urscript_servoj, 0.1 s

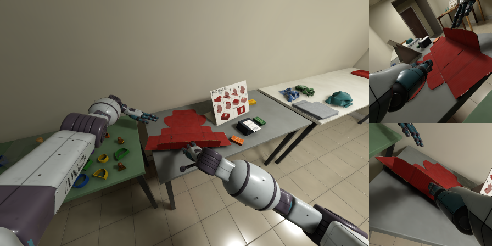R joints 39 37 -53 129 12 -87 55, 518 -54 874, 0 0 -100, 99 13 0, 34, tips 72 128 92, 38 174 124, 6 190 125. L joints 82 18 -19 8 72 -87 -107, 863 330 860, 2 -17 -99, -11 98 -17, 35, tips 72 -128 92, 38 -178 119, 6 -189 126. Torso joints 532. Base. Head 0 42. Camera 157 0 1515, 74 0 -67, 0 -100 0
servoj([0.6806, 0.6436, -0.9331, 2.2454, 0.2144, -1.5174, 0.9623]) # right
rq_move(183) # right
set_thumb([0.072, 0.128, 0.092]) # right
set_index([0.038, 0.174, 0.124]) # right
set_middle([0.006, 0.190, 0.125]) # right
servoj([1.4326, 0.3228, -0.3336, 0.1444, 1.2496, -1.5255, -1.8652]) # left
rq_move(179) # left
set_thumb([0.072, -0.128, 0.092]) # left
set_index([0.038, -0.178, 0.119]) # left
set_middle([0.006, -0.189, 0.126]) # left
set_torso([0.532])
set_base([0.000, 0.000, 0.0000])
set_head([-0.0018, 0.7348])

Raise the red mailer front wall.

servoj([0.6816, 0.6429, -0.9328, 2.2417, 0.2163, -1.5155, 0.9611]) # right
rq_move(182) # right
set_index([0.038, 0.177, 0.119]) # right
set_middle([0.006, 0.190, 0.126]) # right
servoj([1.4366, 0.3206, -0.3343, 0.1342, 1.2486, -1.5206, -1.8695]) # left
rq_move(180) # left
set_index([0.038, -0.177, 0.120]) # left
set_base([0.002, 0.000, 0.0000])
